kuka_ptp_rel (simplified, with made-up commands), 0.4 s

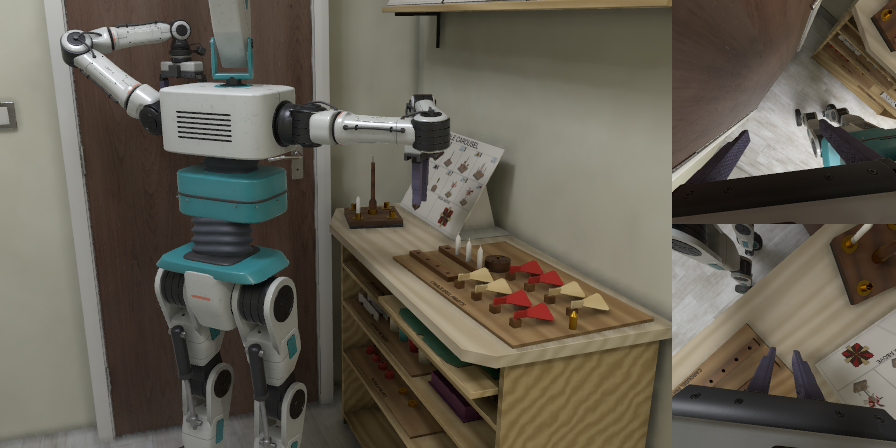R joints 90 92 -85 120 -87 94 -60, 331 -427 999, 0 1 -100, 100 -3 0, 30. L joints 17 124 16 124 137 -96 37, 263 326 1198, 0 0 -100, 0 -100 0, 128. Torso joints 409. Base. Camera -1441 -1078 1492, 85 44 -29, 46 -89 -1

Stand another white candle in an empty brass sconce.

R: PTP_REL {A1 0.18, A2 13.69, A3 -3.37, A4 -6.45, A5 -2.12, A6 -2.51, A7 3.75}
L: PTP_REL {A1 -0.15, A2 0.19, A3 0.36, A4 -0.45, A5 0.26, A6 -0.31, A7 -0.13}
SET_torso({t1 -2.7})
